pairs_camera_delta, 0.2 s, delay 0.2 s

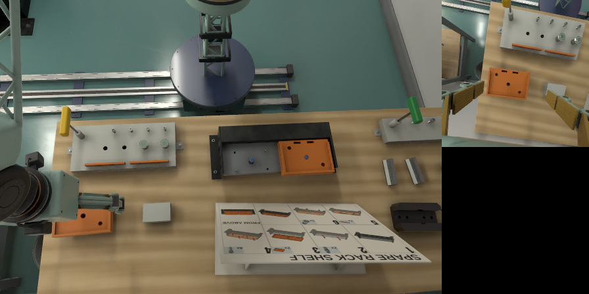R -337 155 720, -4 31 95, 99 -8 7, 168. Base. Camera 871, 6 -32 -94

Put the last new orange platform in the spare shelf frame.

position x=-27 y=+19 z=+31 rotation rx=-0.6 ry=-1.0 rz=-0.2 grip=-4 | base forward=+0 left=+0 turn_left=+0.0
